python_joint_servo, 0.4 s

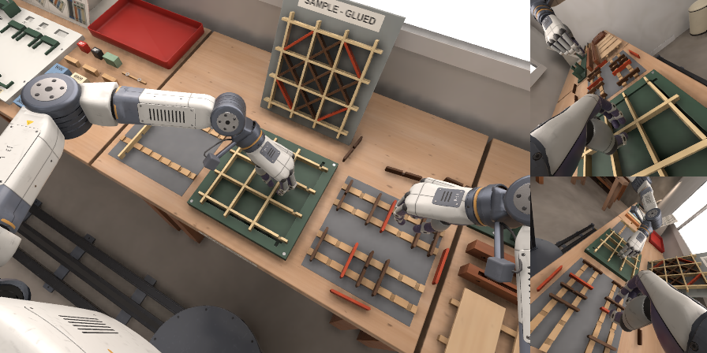R joints 82 58 -75 79 119 -85 -69, 554 -308 138, -1 0 -100, -1 100 0, 7, tips 15 31 124, 16 62 125, 6 44 74, -10 40 66, -21 39 59. L joints 84 27 -96 87 111 -48 -41, 535 -18 36, -2 -6 -100, -1 100 -6, 14, tips 15 -33 124, 23 -61 126, 6 -62 125, -10 -41 65, -21 -39 59. Torso joints 655. Camera 262 -196 740, 36 27 -89, 52 -85 -5
right.servo_j([1.434, 1.012, -1.303, 1.379, 2.078, -1.480, -1.210])
right.gripper.move(0.007)
right.move_thumb(0.015, 0.031, 0.124)
right.move_index(0.016, 0.062, 0.125)
right.move_middle(0.006, 0.044, 0.074)
right.move_ring(-0.010, 0.040, 0.066)
right.move_little(-0.021, 0.039, 0.059)
left.servo_j([1.462, 0.474, -1.678, 1.515, 1.941, -0.831, -0.708])
left.gripper.move(0.014)
left.move_thumb(0.015, -0.033, 0.124)
left.move_index(0.023, -0.061, 0.126)
left.move_middle(0.006, -0.062, 0.125)
left.move_ring(-0.010, -0.041, 0.065)
left.move_little(-0.021, -0.039, 0.059)
torso.move(0.655)

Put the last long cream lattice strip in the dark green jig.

right.servo_j([1.435, 1.012, -1.303, 1.380, 2.078, -1.480, -1.208])
right.move_thumb(0.015, 0.032, 0.125)
right.move_index(0.015, 0.062, 0.125)
right.move_little(-0.021, 0.039, 0.060)
left.servo_j([1.492, 0.594, -1.629, 1.584, 1.976, -0.910, -0.739])
left.move_ring(-0.010, -0.041, 0.066)
